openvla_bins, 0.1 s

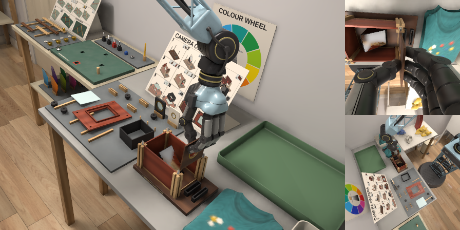R 67 76 872, -16 90 41, 71 39 -59, 0, tips 0 -12 175, 30 9 178, 0 9 177, -30 9 178. Camera 768, 10 -80 -59

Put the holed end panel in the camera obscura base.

128 129 129 128 128 128 0 128 128 128 128 128 128 128 128 128 128 128 128
